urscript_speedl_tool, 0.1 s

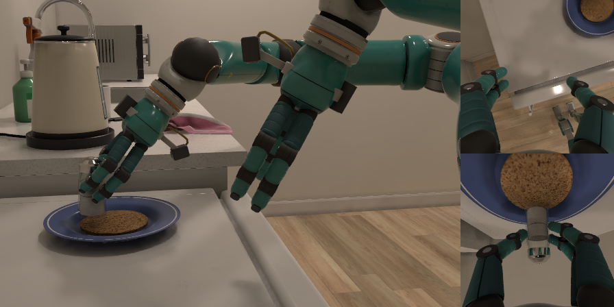R -200 214 743, -64 74 -22, 32 0 -95, 31, tips 0 -24 145, 12 25 147, -12 23 146. L 31 150 543, -46 89 2, 17 6 98, 95, tips 0 57 145, 12 -55 146, -12 -56 147. Camera 286, 0 22 98, 100 0 0

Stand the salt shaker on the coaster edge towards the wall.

speedl(in_tool([0.011, 0.002, 0.006, 0.00, 0.00, 0.00]), a=5) # right
rq_move(222) # right
set_thumb([0.000, 0.000, 0.000]) # right
set_index([0.000, 0.000, 0.000]) # right
set_middle([0.000, 0.000, 0.000]) # right
speedl(in_tool([0.000, 0.000, 0.000, 0.00, 0.00, 0.00]), a=5) # left
rq_move(62) # left
set_thumb([0.000, 0.000, 0.000]) # left
set_index([0.000, 0.000, 0.000]) # left
set_middle([0.000, 0.000, 0.000]) # left
